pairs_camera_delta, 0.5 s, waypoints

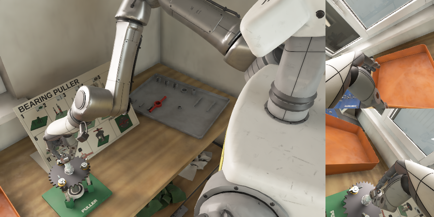R -294 140 852, -3 77 64, -99 -8 5, 8, tips 16 33 134, 20 66 136, 7 47 70, -11 45 62. L -448 243 512, 0 78 63, 95 20 -25, 104, tips 9 10 133, 25 -112 135, 6 -113 135, -11 -113 131. Base. Camera 854, 0 -78 -63

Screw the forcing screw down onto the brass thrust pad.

R: position x=+0 y=+0 z=-2 rotation rx=+0.5 ry=+22.3 rz=+18.5 grip=-8 thumb thumb_x=+4 thumb_y=+26 thumb_z=-10 index index_x=+1 index_y=-26 index_z=-11 middle middle_x=+0 middle_y=+1 middle_z=-2 ring ring_x=+0 ring_y=+2 ring_z=-2 | L: position x=+0 y=+0 z=+0 | base forward=+0 left=+0 turn_left=+0.0
